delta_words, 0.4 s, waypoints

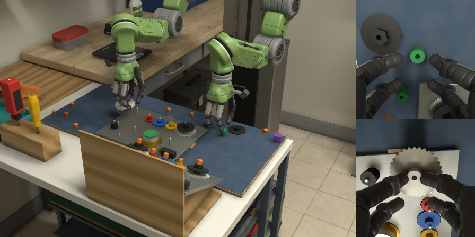R -168 707 1331, 0 100 0, 56 0 83, 12, tips 18 -15 147, 18 13 144, -18 23 146, -18 -23 147. L 128 738 1243, 0 100 0, -54 1 -84, 31, tips 18 24 146, 18 -23 146, -18 -24 147, -18 24 146. Base. Camera 793, 0 50 86, 100 1 0

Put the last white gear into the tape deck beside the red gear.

R right 36 down 1 near 4 tipaway 0 close 12t500507497i500491496m500500500r500500500 L right 0 open 1i500501500m500500500r500500500 B500500500
